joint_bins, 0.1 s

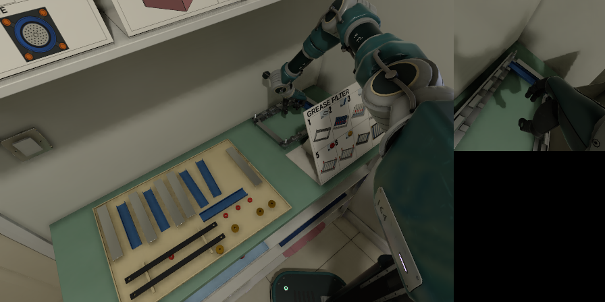R joints 49 93 -112 74 -104 55 -39, 117 -705 926, 0 0 -100, -81 -59 0, 44, tips 15 17 124, 24 76 125, 6 76 125, -10 40 66, -22 39 59. Torso joints 891. Base. Camera 318 158 1649, 9 -65 -76, -100 -5 -7

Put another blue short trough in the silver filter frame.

128 128 127 127 129 127 127 118 128 128 128 128 128 128 128 128 128 128 128 128 128 128 128 128 132 131 128
